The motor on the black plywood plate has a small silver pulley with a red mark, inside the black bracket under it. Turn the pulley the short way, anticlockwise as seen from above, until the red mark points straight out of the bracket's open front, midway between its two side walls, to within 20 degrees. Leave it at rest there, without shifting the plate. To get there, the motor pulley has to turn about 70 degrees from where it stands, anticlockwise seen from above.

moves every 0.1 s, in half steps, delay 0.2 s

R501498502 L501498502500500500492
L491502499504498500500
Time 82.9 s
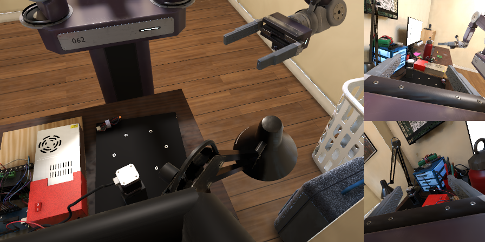C550 R389600338574507433434525429110e352535394 L533589374413507451451506587110e552539428

L476508494510494503483
L459514488518492502500
R498500501 L444520483525490499492
L431526482530490495500
L424530480532492488491
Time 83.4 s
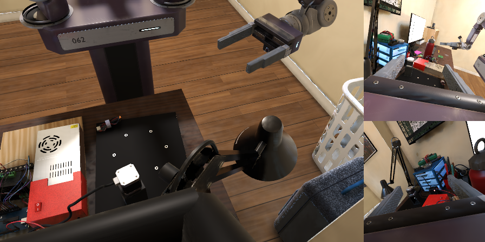C550 R389600338574507433434525429110e352534394 L527591372415511448447498585085e550536427

L424534480529496480500
L426534482527498475492
L429534483523502470500
L431534484519504467491
L436532484515506466500
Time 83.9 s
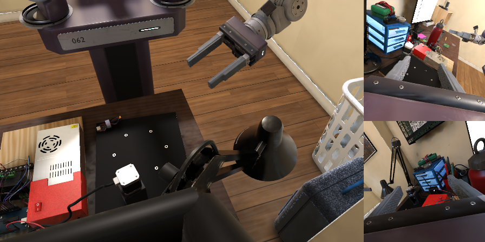C550 R389601338574507433434525429110e352535394 L508600366422536449441485579068e537523423

L440530483512506465492
L442530484510506464500
L444530483507508463491
L445530481503508464500
L447530480501508463492
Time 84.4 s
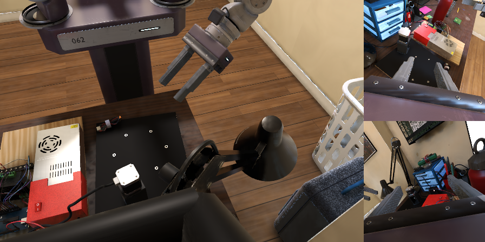C550 R388601338574507433434525430110e352535394 L491609361435564459442493581042e519513420

L449530479499506464500
L451530478497504465491
L453530478496504463500
L454530475494504464492
L457530472492502464500
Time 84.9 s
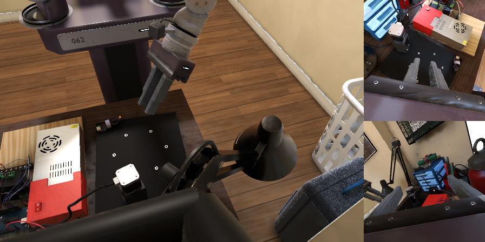C550 R388601338574507433434525430110e352535394 L477617355457582463448511584025e502510418

L461530472491500465492
L464528469489498466500
L469530471489496466492
L473528470485494467500
L477524468483492468500
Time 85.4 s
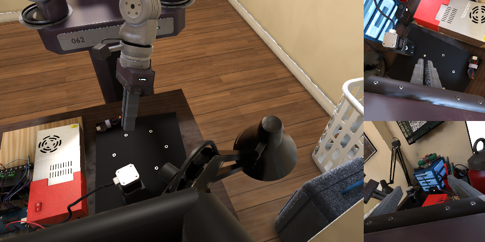C550 R388601338574507433434525430110e352534394 L466626347485589457455532583000e486512413

L481524467481490469500
L488524468481488469500
L492524469480488471500
L498524468478488472500
L504524471479486474500
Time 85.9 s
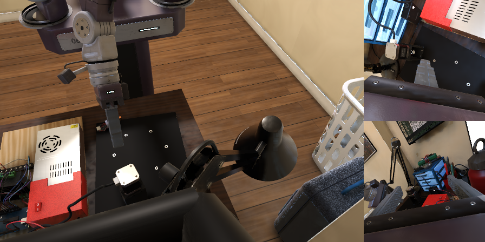C550 R388601338574507433434525430110e352534394 L461633339514582445462556574000e469522408

L508522471480484478500
L510520477483486485500
L512516482487490490500
L509510490491494495500
hold
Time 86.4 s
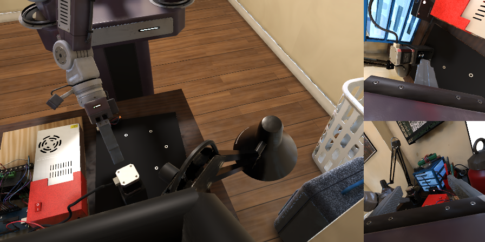C550 R388601338574507433434525430110e352534394 L462639332536568436466573559000e457537404

hold
hold
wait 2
L503498503
hold
L503498501
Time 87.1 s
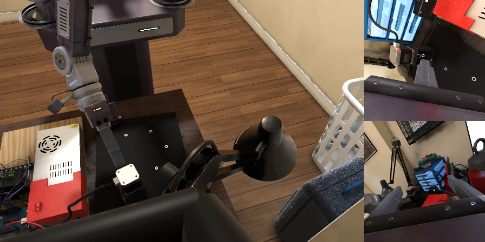C550 R388601338574507433434525429110e352534394 L463640331538566435466575557000e456540403

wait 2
L504502499
L512516487
L521532472
L524538469
L522532474
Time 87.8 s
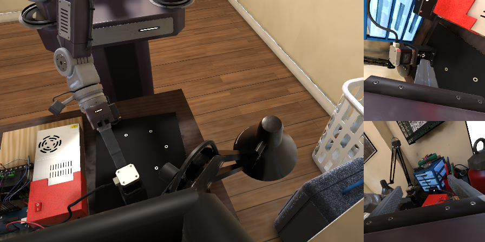C550 R388601338574507433434525429110e352534394 L464641330538566435466575556000e457542402

L518524480
L514518486
L509510490
L508504493
L507500495
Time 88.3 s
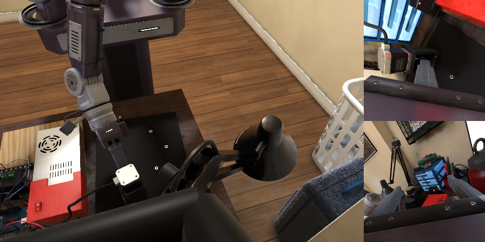C550 R388601338574507433434525429110e352534394 L469649323538566435466575557000e459550397

L504498499
L499498498
L497498497
L496498495
L496498495
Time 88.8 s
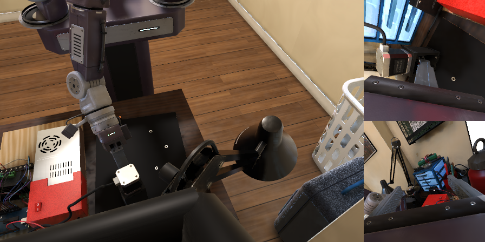C550 R388601338574507433434525429110e352534394 L470650322538566435466575557000e460551396

L494498496
L494498496
L494498496
L496498495
L497498497
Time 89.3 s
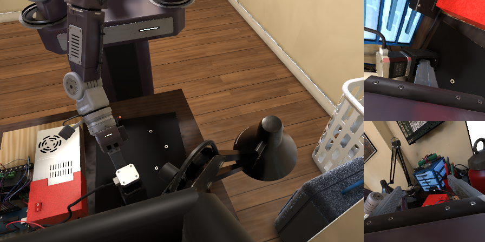C550 R388601338574507433434525429110e352534394 L468650321538566435466575557000e460552396

hold
L500496504
L497494510
L495484521
L493474533
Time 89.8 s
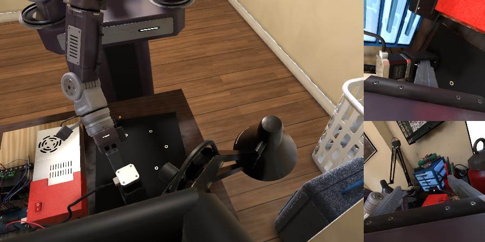C550 R388601338574507433434525429110e352534394 L467649321538566435466575557000e459552396

L490464540
L490462540
L493474526
hold
L503498501
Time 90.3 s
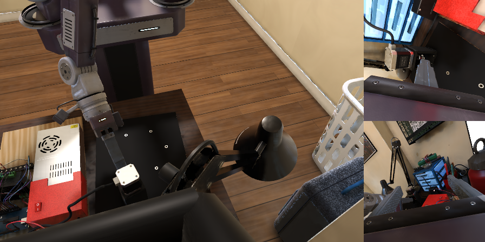C550 R388601338574507433434525429110e352534394 L465643328538566435466575556000e457543400

hold
hold
L494482517500500500515
L485466534500500500540
L477456546500500500540
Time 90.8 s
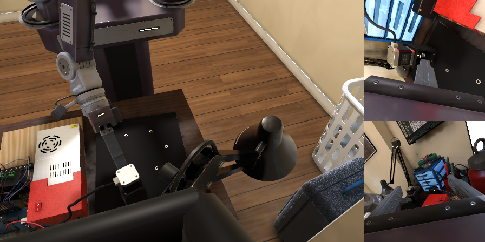C550 R388601338574507433434525429110e352534394 L465642329538566435466575557000e457542401

L474452549500500500540
L475454546500500500540
L481462540500498500540
L488474528502498499538
L492482518
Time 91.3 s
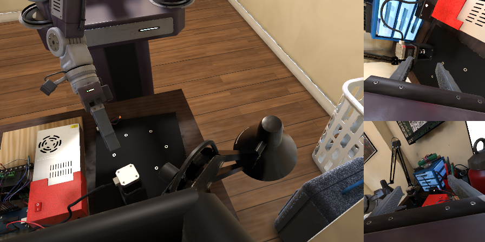C550 R388601338574507433434525429110e352534394 L458630340538566435466575556082e454530411

hold
hold
hold
hold
hold
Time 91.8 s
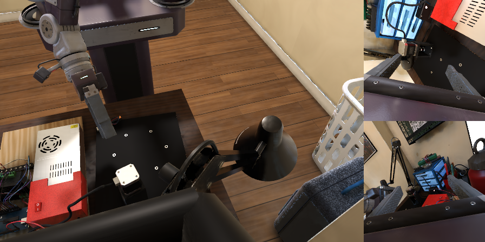C550 R388601338574507433434525429110e352534394 L456627343538566436466575557110e454529413

hold
hold
hold
hold
hold
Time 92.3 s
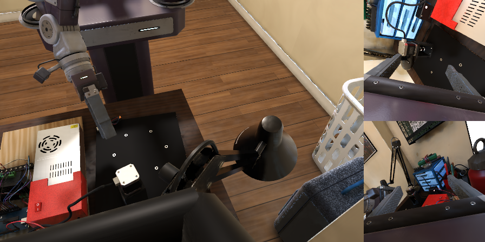C550 R388601338574507433434525429110e352534394 L456627343538566436466575557110e454529413

hold
hold
hold
hold
hold
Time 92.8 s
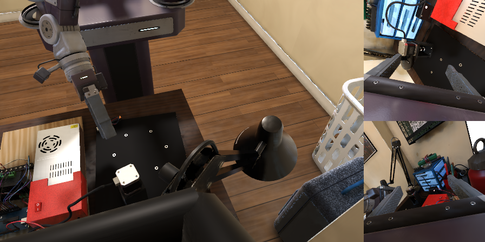C550 R388601338574507433434525429110e352534394 L456627343538566436466575557110e454529413

done
